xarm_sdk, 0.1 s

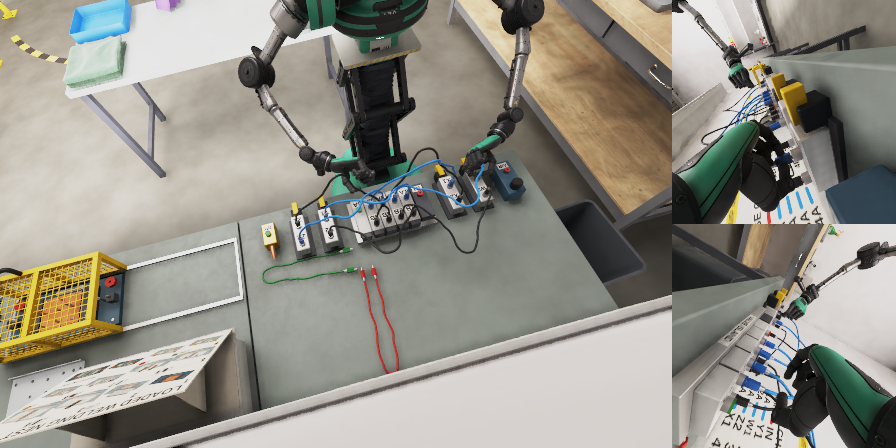R 492 -196 118, 96 23 -17, -23 97 7, 10, tips 17 29 106, 18 65 107, 6 43 74, -10 40 66, -21 39 59. L 541 180 78, 91 -24 -34, 26 97 0, 0, tips 18 -36 105, 18 -60 107, 7 -43 65, -10 -41 57, -21 -40 52. Base. Camera 1037 -352 992, -46 3 -89, 25 96 -9
right.set_servo_cartesian([492.0, -195.8, 118.0, 157.8, 79.3, 171.2])
right.set_gripper_position(88)
right.move_thumb(17.1, 29.1, 106.0)
right.move_index(17.9, 64.7, 107.4)
right.move_middle(6.2, 43.3, 74.3)
right.move_ring(-9.7, 39.9, 66.0)
right.move_little(-21.4, 38.8, 59.4)
left.set_servo_cartesian([540.5, 179.9, 78.5, 179.3, 70.0, 164.3])
left.set_gripper_position(3)
left.move_thumb(17.6, -36.2, 104.9)
left.move_index(18.2, -59.8, 107.1)
left.move_middle(6.7, -43.4, 64.6)
left.move_ring(-9.6, -40.8, 57.2)
left.move_little(-20.9, -40.4, 52.0)
base.move(0.0, 0.0, 0.0)

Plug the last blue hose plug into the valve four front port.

right.set_servo_cartesian([492.1, -195.8, 117.9, 157.8, 79.3, 171.2])
right.set_gripper_position(86)
right.move_thumb(17.0, 29.1, 106.0)
right.move_index(17.8, 64.6, 107.4)
right.move_middle(6.2, 43.6, 74.2)
right.move_ring(-9.8, 40.3, 65.7)
right.move_little(-21.3, 38.7, 58.8)
left.set_servo_cartesian([540.6, 179.9, 72.2, 179.4, 70.0, 164.4])
left.set_gripper_position(0)
left.move_thumb(19.4, -49.2, 97.9)
left.move_index(21.5, -45.0, 98.4)
left.move_middle(6.7, -44.2, 63.3)
left.move_ring(-10.5, -41.5, 56.7)
left.move_little(-20.9, -41.1, 51.4)
base.move(-0.1, -0.2, 0.0)
